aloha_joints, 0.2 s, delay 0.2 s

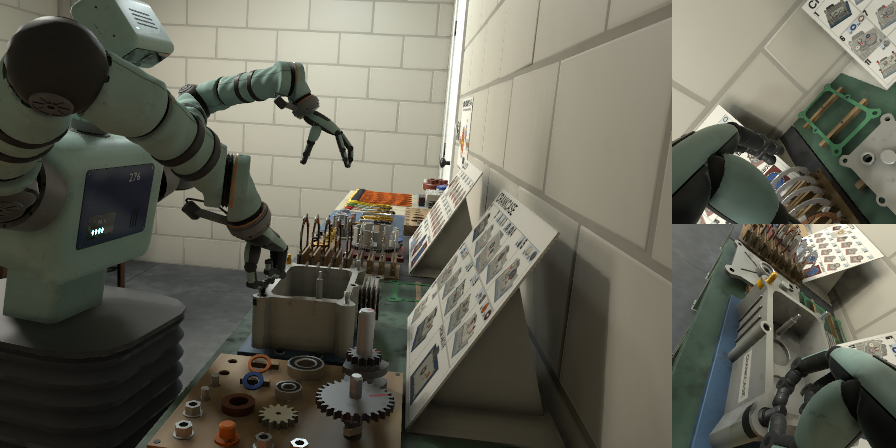R joints 123 61 -108 128 93 -33 39, 403 -30 964, 0 -1 -100, 39 92 -1, 0, tips 14 28 90, 19 44 91, 6 37 54. L joints 89 136 -56 128 130 -79 53, 352 423 1132, 0 0 -100, -99 -16 0, 81, tips 13 10 103, 18 -89 104, 3 -90 105. Torso joints 200. Camera 741 -872 1241, -26 95 -18, 96 28 6
[1.545, 2.376, -0.985, 2.232, 2.272, -1.385, 0.932, 1.00, 0.013, 0.010, 0.103, 0.018, -0.089, 0.104, 0.003, -0.090, 0.105, 2.154, 1.058, -1.884, 2.232, 1.628, -0.569, 0.673, 0.00, 0.014, 0.028, 0.090, 0.019, 0.044, 0.091, 0.006, 0.037, 0.054, 0.200]

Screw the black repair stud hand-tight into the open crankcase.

[1.545, 2.377, -0.992, 2.233, 2.267, -1.378, 0.928, 1.00, 0.013, 0.010, 0.103, 0.018, -0.089, 0.104, 0.003, -0.090, 0.105, 2.285, 0.896, -1.917, 2.360, 1.339, -1.089, 2.065, 0.00, 0.017, 0.037, 0.086, 0.017, 0.036, 0.086, 0.006, 0.037, 0.054, 0.201]
